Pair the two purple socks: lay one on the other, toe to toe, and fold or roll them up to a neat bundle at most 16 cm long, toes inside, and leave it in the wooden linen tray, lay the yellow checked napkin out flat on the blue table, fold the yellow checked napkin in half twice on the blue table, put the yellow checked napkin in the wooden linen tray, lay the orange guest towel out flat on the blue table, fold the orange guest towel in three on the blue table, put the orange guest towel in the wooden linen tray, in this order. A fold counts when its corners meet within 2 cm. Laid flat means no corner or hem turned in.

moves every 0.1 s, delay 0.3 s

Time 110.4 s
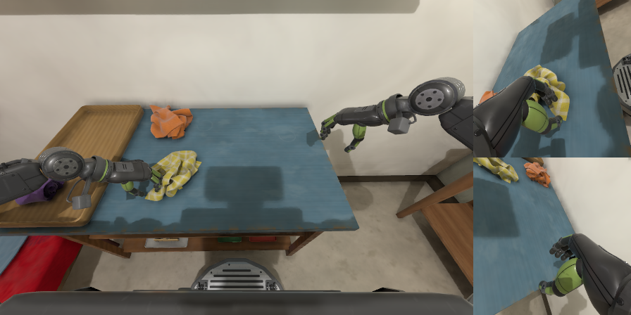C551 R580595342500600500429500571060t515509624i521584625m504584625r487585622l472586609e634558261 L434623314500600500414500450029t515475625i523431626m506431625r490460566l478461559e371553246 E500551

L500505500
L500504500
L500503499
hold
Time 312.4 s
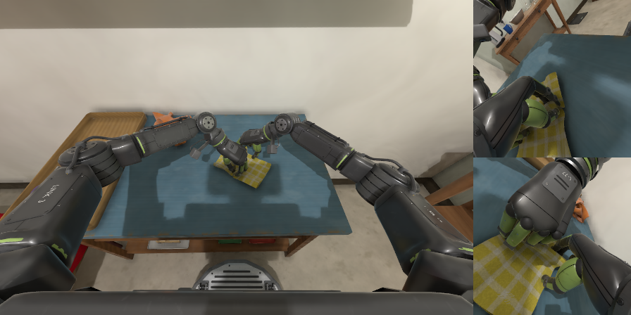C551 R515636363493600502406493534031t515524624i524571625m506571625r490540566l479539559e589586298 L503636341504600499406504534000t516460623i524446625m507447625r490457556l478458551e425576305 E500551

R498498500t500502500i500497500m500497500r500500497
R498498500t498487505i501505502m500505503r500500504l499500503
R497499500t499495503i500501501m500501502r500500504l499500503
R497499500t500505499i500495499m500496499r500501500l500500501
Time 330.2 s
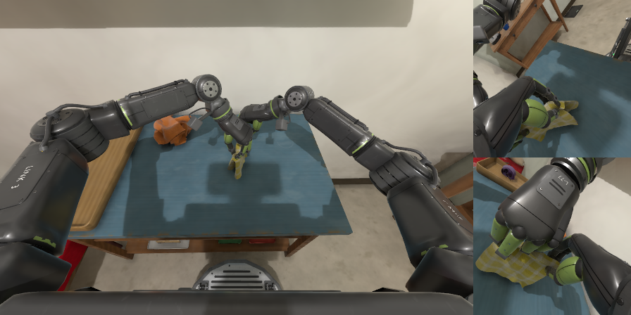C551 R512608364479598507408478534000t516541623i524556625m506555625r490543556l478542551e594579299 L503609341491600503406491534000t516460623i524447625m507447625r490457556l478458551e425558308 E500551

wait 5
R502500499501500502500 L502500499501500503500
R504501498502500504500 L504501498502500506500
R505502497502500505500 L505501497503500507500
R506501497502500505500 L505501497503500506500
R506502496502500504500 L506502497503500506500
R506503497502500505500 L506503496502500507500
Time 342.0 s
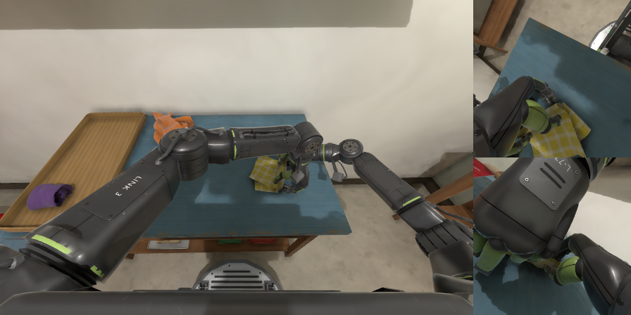C551 R549634350455588516417453530000t516541623i524556625m506555625r490543556l478542551e614595268 L543632326450585518420447529020t516469623i524434624m506434624r490460565l479461559e477567306 E500551

Lt500498500i500502500m500502500r500499500l500500499
Lt500502502i500502501m500502501r500500501l500500501
Lt500498500i500501500m500502500
Lt501490497i499505498m500505498r500500498l500500498
Lt500501500i500502500m500501500r500500501l501500500
Lt500501500r500500501
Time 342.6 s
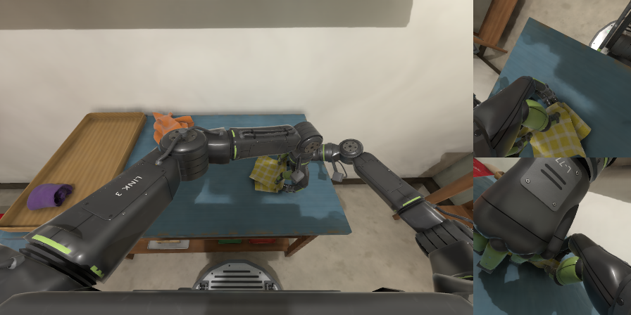C551 R549634350455588516417453530000t516541623i524556625m506555625r490543556l478542551e614595268 L543632326450585518420447529015t515467624i524436625m506437625r490460566l479461560e477567306 E500551

Lt500496499i500503500m500502500r500500499l500500499
Lt501485495i499507497m500507497r500500497l500500497
Lt502483494i499508497m499508497
Li499506498r500500497l501500497
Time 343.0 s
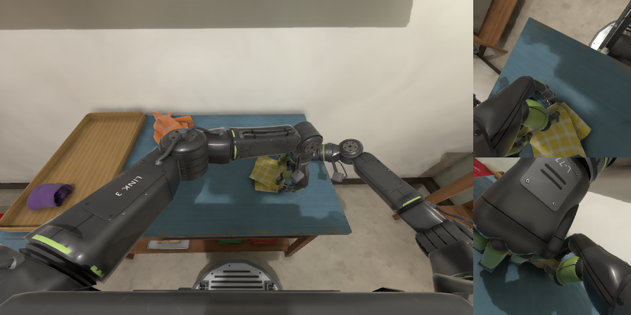C551 R549634350455588516417453530000t516541623i524556625m506555625r490543556l478542551e614595268 L543632326450585518420447529011t515465623i523439625m506439625r490460566l479461559e477567306 E500551

Lr500500497
Lm500506498l501499498
Lt501489496r500500497l500500498
Lt501488496i499506498l500500498
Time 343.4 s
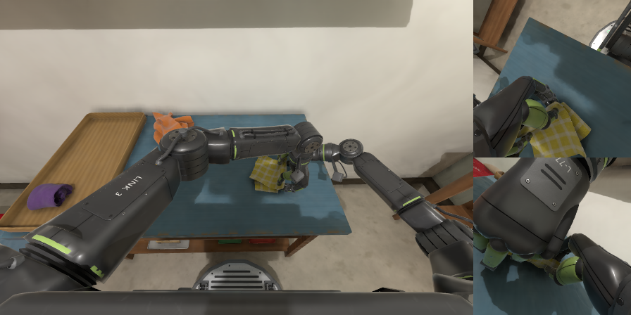C551 R549634350455588516417453530000t516541623i524556625m506555625r490543556l478542551e614595268 L543632326450585518420447529001t516458622i523442624m505442624r490460561l479461555e477567306 E500551

Li499507498r500499497l500500498
Lm500507497
Lt502487495l500499499
Li499507498r499499499
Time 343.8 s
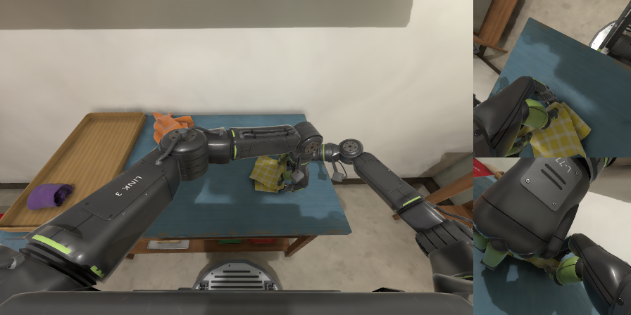C551 R549634350455588516417453530000t516541623i524556625m506555625r490543556l478542551e614595268 L543632326450585518420447529001t515458622i523442624m506442624r491460558l479460552e477567306 E500551

Ll500499499
Li499508497r499499499l500499499
R498496500500500499500 L497496500499500499500r500499499
R495492501500500497500 L494490501499500497500r500498499
R492488501499500495500 L490485503499500496500m499508497l500499500
R490486501498500495500 L488482504498500495500
R490484502498500495500 L487480505498500495500
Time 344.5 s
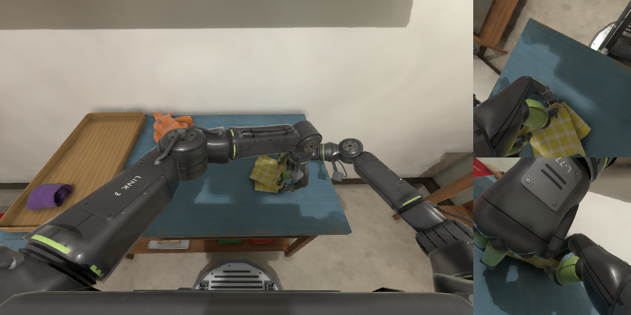C551 R547632351458589515416455530000t516541623i524556625m506555625r490543556l478542551e614594269 L541630326452586517419449529001t516459622i523443624m506442624r490457556l478459551e475567307 E500551

R490483503498500495500 L487479505499500496500
R489483503498500495500 L486480505498500496500
R487482503498500494500 L485481505498500495500t502486495
R485481504498500494500 L484480505498500495500
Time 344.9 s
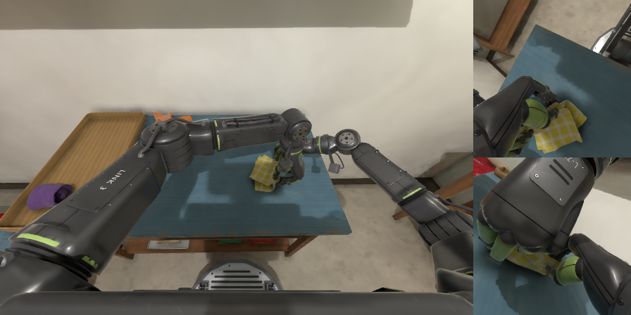C551 R544626352464592513413462532000t516541623i524556625m506555625r490543556l478542551e614590273 L537623328458589516416455530001t516459622i523443624m506442624r490457556l478458551e466564310 E500551

R484480505498500494500e495487519 L483479505498500495500
R483481505498500494500 L482480506498500495500
R483482504498500494500 L481482506498500495500i499508497e477494502
R482484504498500494500 L481484506498499494500t502486494
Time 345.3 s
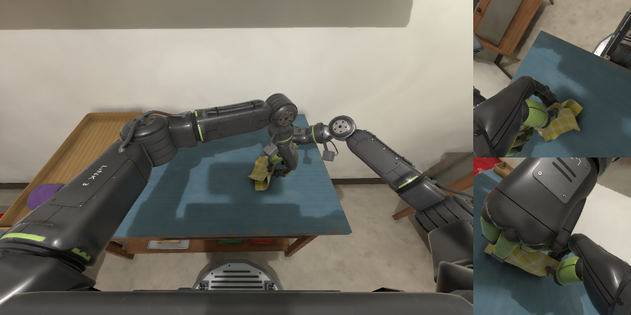C551 R539619354472596510410471533000t516541623i524556625m506555625r490543556l478542551e613585280 L531614331465593513413462532001t516458623i523443624m506442625r490457556l478458551e457562312 E500551

R481487506498500494500t502516494 L481486506498499494500
R480491506498500495500 L480491506498500496500
R480493506499500496500 L480494506498500497500
R479494507500500497500 L479496506499500497500
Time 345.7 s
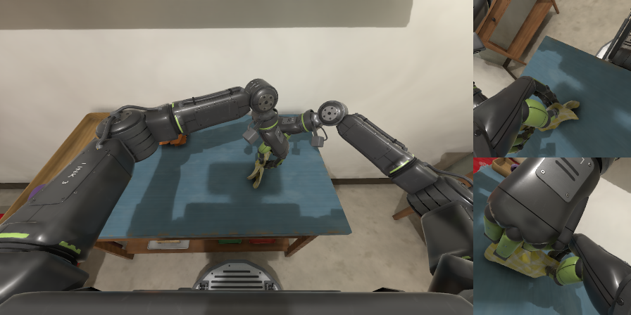C551 R532613356481598507408480534000t516541623i524556625m506555625r490543556l478542551e608581288 L524608333473596510410471532001t516458623i523443625m506442625r490457556l478458551e447561312 E500551

R477495507500500497500 L477496507499500497500
R476496507499500497500 L476496508499500498500
R475497507499500497500 L476497508499500498500
R477497507 L477496507499500497500
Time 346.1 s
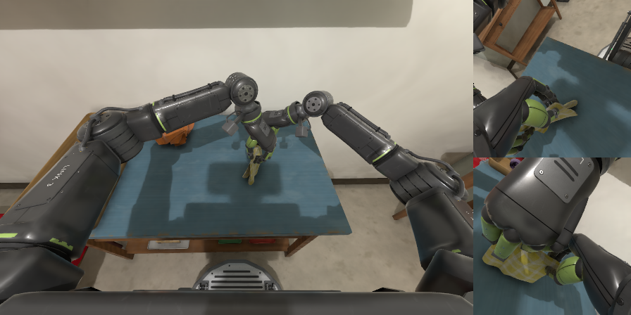C551 R523611359486599505407485534000t516541623i524556625m506555625r490543556l478542551e601579295 L515606337477597508409476533001t516458623i523443625m506442625r490457556l478458551e438562311 E500551

R479497507500500498500 L478496506499500497500
R481497506499500497500 L480497506499500498500
R484497505499500497500 L484498505499500498500
R489498503500500498500 L489499503499500498500
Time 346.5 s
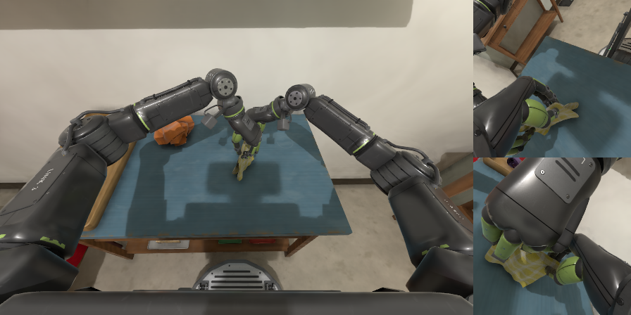C551 R514610363490599504407489534000t516541623i524556625m506555625r490543556l478542551e592578300 L505605340481598507408480533001t516458623i523443625m506442625r490457556l478458551e430563309 E500551

R495498500
hold
hold
hold
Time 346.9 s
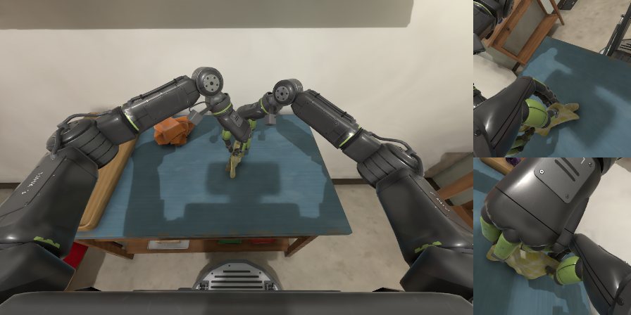C552 R509610364493600503406492534000t516541623i524556625m506555625r490543556l478542551e587576303 L501605342484599506407483533001t516458623i523443625m506442625r490457556l478458551e427564308 E500551

hold
hold
hold
L501499499
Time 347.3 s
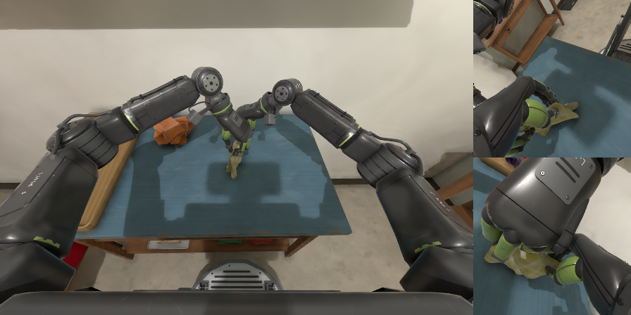C551 R509610364493600503406492534000t516541623i524556625m506555625r490543556l478542551e587576303 L501605342484598506407483533001t516458623i523443625m506442625r490457556l478458551e427564308 E500551

R500499499
hold
hold
hold
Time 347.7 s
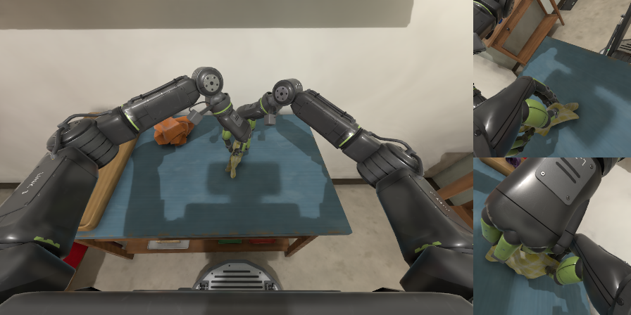C551 R509610365493600503406492534000t516541623i524556625m506555625r490543556l478542551e587576303 L501605342484598506407483533001t516458623i523443625m506442625r490457556l478458551e427564308 E500551

hold
hold
hold
hold
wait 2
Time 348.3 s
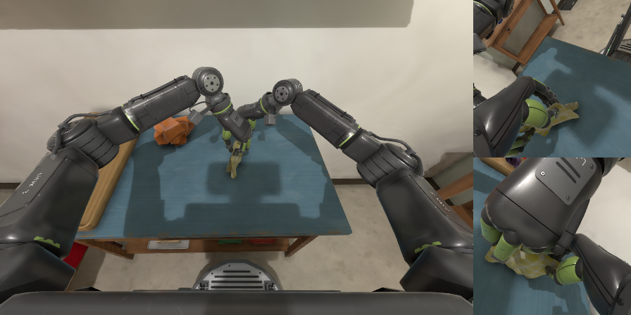C551 R509610364493600503406492534000t516541623i524556625m506555625r490543556l478542551e587576303 L501605342484598506407483533001t516458623i523443625m506442625r490457556l478458551e427564308 E500551

hold
R502500498501500502500 L502500498501500502500
R504501498501500504500 L504501497502500504500e506493503
R506501498502500506500 L506501497502500506500
R506501497502500506500 L506501497502500506500
R506503496502500505500 L506502496502500505500
R506502497502500505500 L507503496503500505500
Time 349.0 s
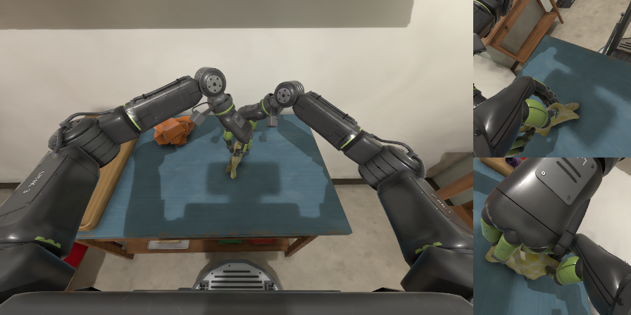C551 R510610364489599504407488534000t516541623i524556625m506555625r490543556l478542551e589578301 L502606341480598507408479533001t516458623i523443625m506442625r490457556l478458551e429562309 E500551

R507502497502500506500 L507504496502500506500
R508504496502500506500 L508503495502500505500
R509505495502500504500 L509504495502500504500
R510505495501500503500 L510505495501500503500
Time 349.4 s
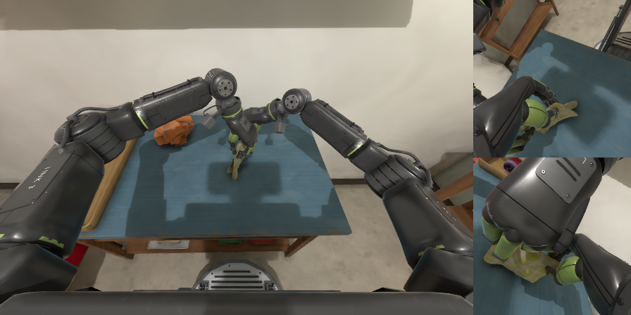C551 R513612363479598507408478533000t516541623i524556625m506555625r490543556l478542551e594582298 L505608340470595510411469532001t516458623i523443625m506442625r490457556l478458551e434561311 E500551

R511506495501500503500 L511507495501500503500
R512507494501500503500 L513508494501500503500
R514508493501500503500e513505489 L514508494501500503500
R515508493501500503500 L514508494502500502500
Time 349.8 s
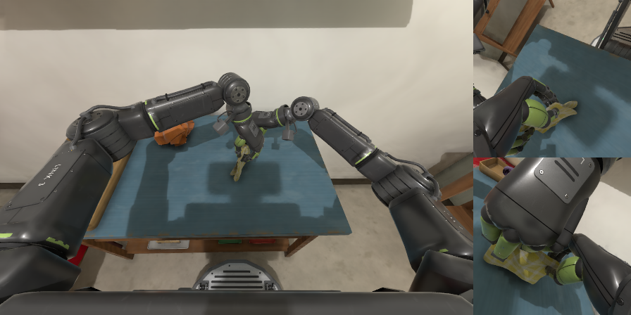C551 R517615362474596509410472533000t516541623i524556625m506555625r490543556l478542551e598585293 L509610339465593512413463531001t516458623i523443624m506442625r490457556l478458551e439561311 E500551

R514509493 L514509493501500501500
R514509494 L514510493
R515511494 L515512493
R516511494 L516512493
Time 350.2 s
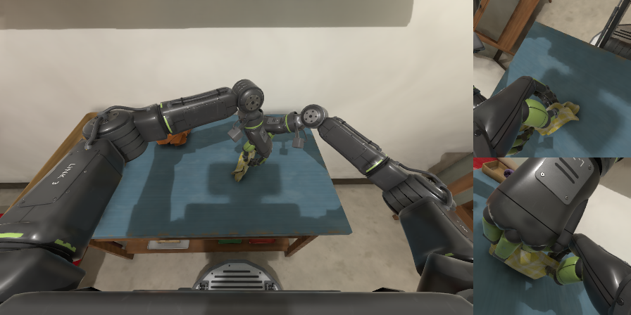C551 R523618360470595511411468532000t516541623i524556625m506555625r490543556l478542551e603587288 L515613337462592514414460531001t516458623i523443624m506442625r490457556l478458551e445562312 E500551

R515511493 L515511493
R515510493 L514510493
R514509493500500499500 L514511493
R514509493 L514511494500500499500e513503498
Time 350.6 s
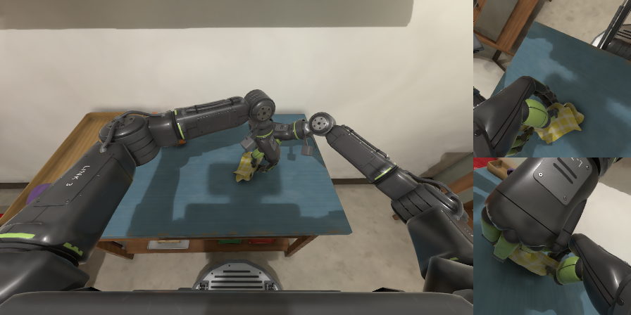C551 R529623357470595511411468532000t516541623i524556625m506555625r490543556l478542551e607589283 L522618334462591513414460531001t516458623i523443624m506442625r490457556l478458551e451565311 E500551

R514509494499500498500 L513510494500501498500
R514509494 L512509495500500498500
R512508494499500498500 L512509494500500498500
R511507494 L513507494500500498500
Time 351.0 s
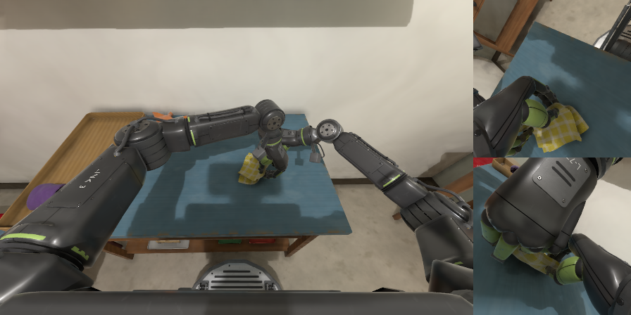C551 R537628355471595510410470532000t516541623i524556625m506555625r490543556l478542551e610590280 L529624332463592513414461531001t516459623i523443624m506442625r490457556l478458551e456567311 E500551

R510506495499500497500 L513506494499500498500
R510506495499500496500 L512505494499500498500
R508504496499500495500 L510504495500500497500
R506503497499500495500 L508503495500500497500
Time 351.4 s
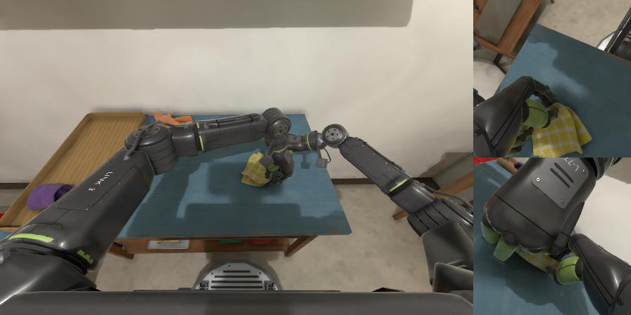C551 R542632352474596509410473533000t516541623i524556625m506555625r490543556l478542551e612590277 L535628329465593512413463531001t516458623i523443624m506442625r490457556l478458551e461570310 E500551

R503501498499500497500
hold
hold
hold
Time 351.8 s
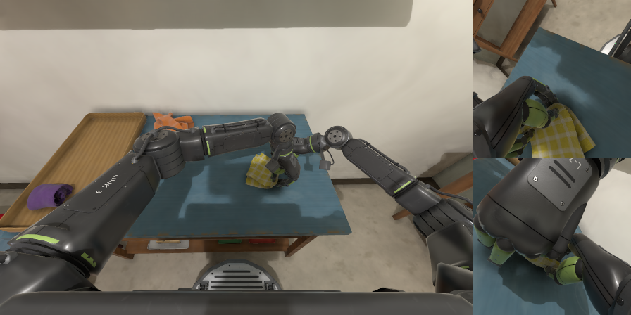C551 R545634352480598508408478533000t516541623i524556625m506555625r490543556l478542551e613589277 L539630328468594512412466532001t516458623i523443624m506442625r490457556l478458551e463571309 E500551

L500499499
hold
Rt501511496i499494498m499494497r500499502l500499501
Rt500501499i500499500m500500499r500499504l501498505
R498498499t499494501i500503501m500504500r500496507l500499505
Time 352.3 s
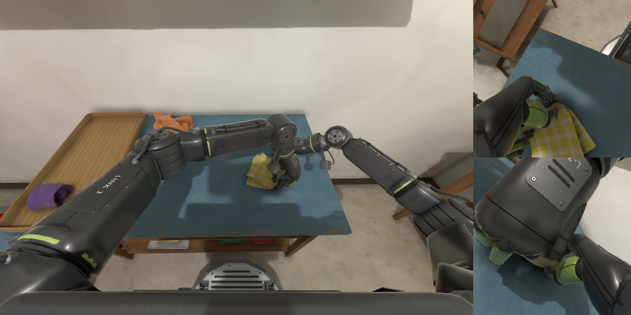C551 R546634351480598507408479533000t516541623i524556625m506555625r490543556l478542551e613589277 L539630328468594512411466532001t516458623i523443624m506442625r490457556l478458551e463571309 E500551

Rt499493501i500504500m500505500r500498508l501498507
Rt500493501i500504500r500499505
Rt500493500i500506500m500506500r500501503
Rt500494500i500506500m500506500r500500501l500500501
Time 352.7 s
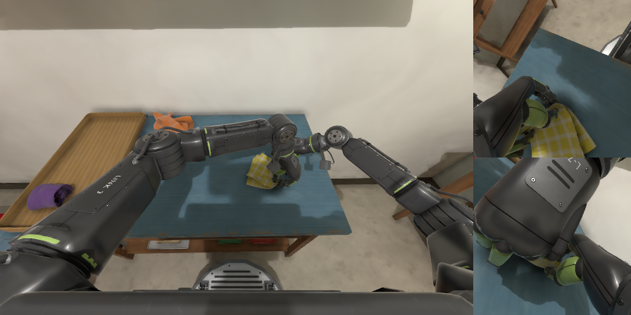C551 R545634351480598507408479533007t515536624i524559625m506559625r490540563l478540556e613588277 L539630328468594512411466532001t516458623i523443624m506442625r490457556l478458551e463571309 E500551

Rr500500501
hold
Rt500494500i500505500m500505500
R500498500t500494500i500506500m500506500
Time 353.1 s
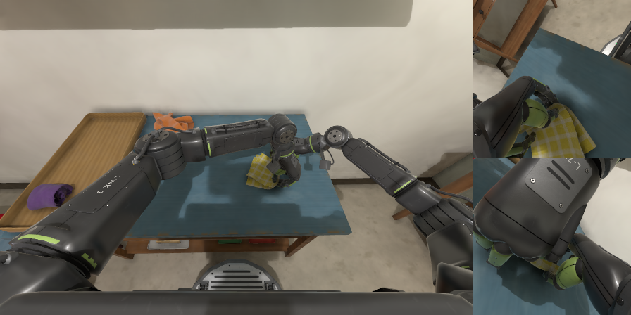C551 R545634351480598507408479533021t515529624i524565625m506565625r490540566l479539559e613588277 L539630328468594512411466532001t516458623i523443624m506442625r490457556l478458551e463571309 E500551

hold
hold
R499498499t500498500
R499496500500500499500
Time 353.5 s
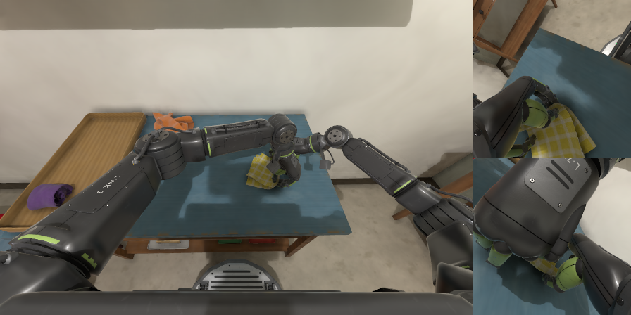C551 R545634352480598507408479533032t515523624i524571625m506571625r490540566l479539560e613588277 L539630328468594512411466532001t516458623i523443624m506442625r490457556l478458551e463571309 E500551

R500494501499500498500i500501500m500501500
R502490502499500497500
R503487503499500497500t501499500i500501500m500501500
R504484504499500497500
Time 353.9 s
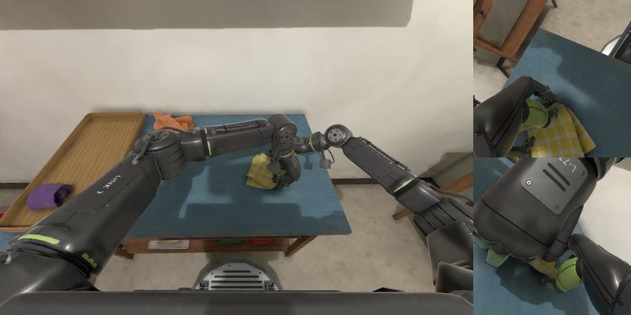C551 R546633352481598507408480533035t514522624i524572625m506572625r490540566l479539560e613588278 L539630328468594512411466532001t516458623i523443624m506442625r490457556l478458551e463571309 E500551

R505483504t500498500i500501500m500501500
R505484504499500498500
R504485504499500497500i500502500m500501500
R503487504499500497500t500499500i500501500
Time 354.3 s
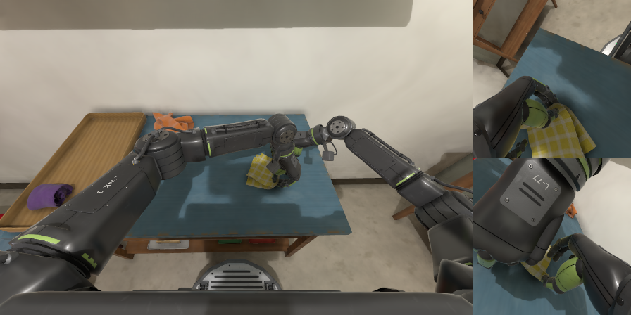C551 R548626354485599505407484534037t515521624i524573625m506573625r490540566l479539560e613585280 L539630328468594512411466532001t516458623i523443624m506442625r490457556l478458551e463571309 E500551

R502489503499500497500
R501493501
hold
hold
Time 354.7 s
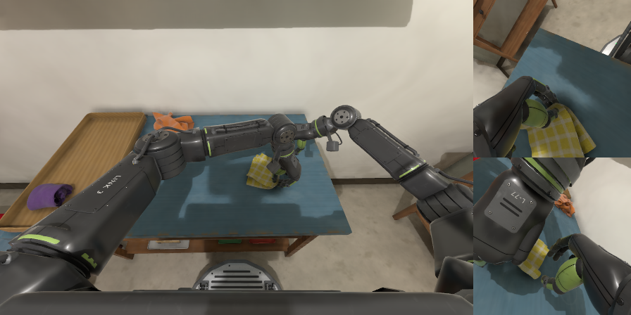C551 R550621356489599504407489534039t515520624i524574625m506574625r490540566l479539560e613582282 L539630328468594512411466532001t516458623i523443624m506442625r490457556l478458551e463571309 E500551

R504493499502501502500 L498494501495498498500
R510487500503502505500 L496488503490496497500
R514483502503503506500 L495485505488495497500e499493502
R515481502502503506500e510494492 L496483505489495496500e500488504
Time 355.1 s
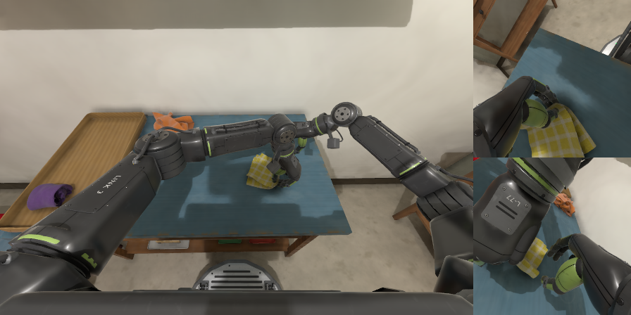C551 R551619356487599505407486535039t515519624i524574625m506574625r490540566l479539560e613581282 L538629328469595507410469531001t516458623i523443624m506442625r490457556l478458551e463572309 E500551

R515480502502503506500 L495480506489494496500
R515480502503503506500 L494480505488494496500e499491502
R511484500503503507500 L493480504488495496500
R508486500502503506500 L493479504489494497500e498492502
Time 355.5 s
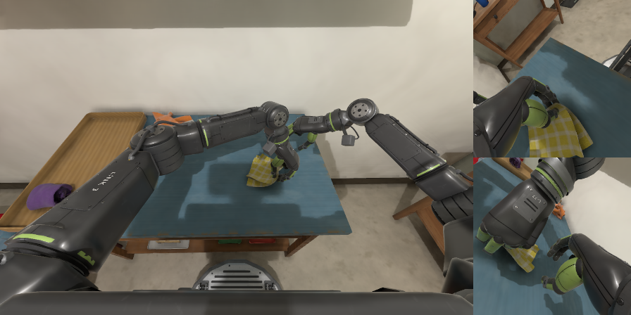C551 R557612357480597509410478538039t515519624i524574625m506574625r490540566l479539560e618579278 L537622330474596490407478529001t516458623i523443624m506442625r490457556l478458551e462568310 E500551

R503490498502502505500 L492479503489492497500
R500492498502501504500 L489477502489489496500
R498494496501501503500 L486476502489488496500
R497494495501501502500 L484475501489488496500
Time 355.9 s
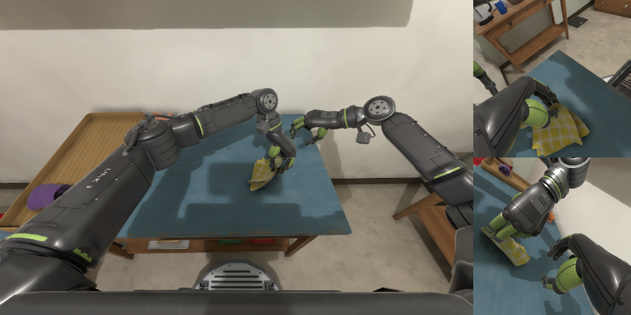C551 R561606358471595514414467540039t515519624i524574625m506574625r490540566l479539560e620578274 L534612331483594469403489521001t516458623i523443624m506442625r490457556l478458551e459565311 E500551

R497494494502501503500 L483476501488488497500
R497495492502501503500 L482478501488488497500
R498496491502501503500 L481482501489488496500
R497495491502501503500 L480486501489488496500
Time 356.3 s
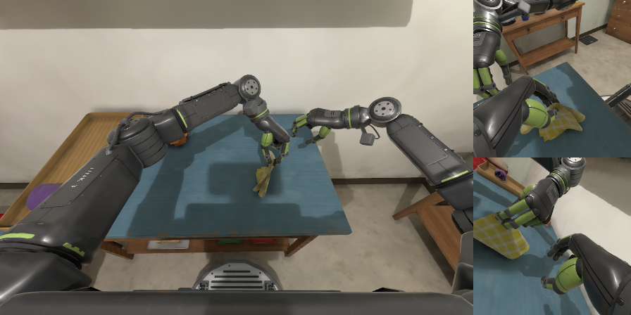C551 R560605356467593516416464541039t515519624i524574625m506574625r490540566l479539560e622579272 L529603332493588454400496506001t516458623i523443625m506442625r490457556l478458551e450565311 E500551

R496495490501501503500 L478490499492488497500
R496496490501501503500 L477492496496488499500
R496496489 L475493493498489499500
R496496488502500503500 L473495490498489499500
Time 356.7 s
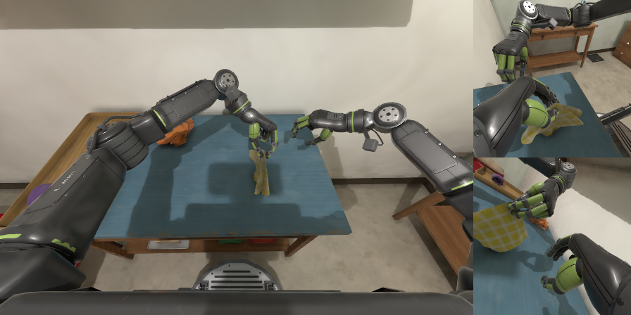C551 R559603353463591519419459541039t515519624i524574625m506574625r490540566l479539560e624579267 L521597332507581441401501488001t516458623i523443625m506442625r490457556l478458551e438568310 E500551

R496496488502501503500 L471496487498489499500
R497497488502501503500 L470495486498488499500
R496496488501501503500 L469495485498488499500e458499480
R496497489501501503500e506496490 L468495483498489499500
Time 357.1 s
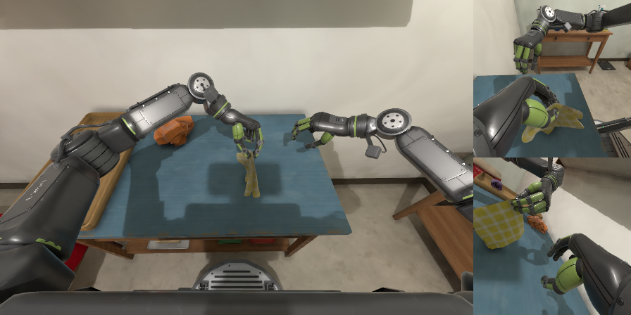C551 R558602348460589521421455541039t515519624i524574625m506574625r490540566l479539560e627578263 L511595328519579441404501471001t515458623i523443625m506442625r490457556l478458551e420570304 E500551

R496497490502501503500 L468496482498489499500
R497497489502501503500 L469497482497489499500
R496498489501501503500 L470498482497489499500
R497498491501501503500 L472497483498489499500
